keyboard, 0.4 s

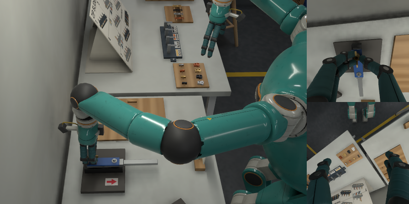R 233 730 1063, 0 100 0, -47 0 -88, 126, tips 0 -75 146, 12 74 147, -12 74 147. L -155 896 690, 0 100 -4, 9 4 100, 5, tips 0 11 145, 12 -12 146, -12 -9 146. Camera 971, 2 69 72, 100 -3 0

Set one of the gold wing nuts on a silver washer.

L> d1 r1 s1 e17 x5
